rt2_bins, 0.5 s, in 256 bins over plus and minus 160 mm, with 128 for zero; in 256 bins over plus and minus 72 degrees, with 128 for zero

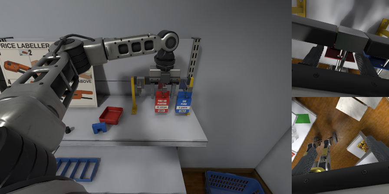R 389 -384 244, 0 0 -100, 0 -100 0, 110. L 487 293 109, 0 1 -100, 65 -76 0, 69. Base. Head 41 32. Camera 108 58 378, 64 55 -53, 65 -76 0

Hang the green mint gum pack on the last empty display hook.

0 128 128 128 128 128 128 0 128 127 157 128 128 128 96 128 128 128 128 128
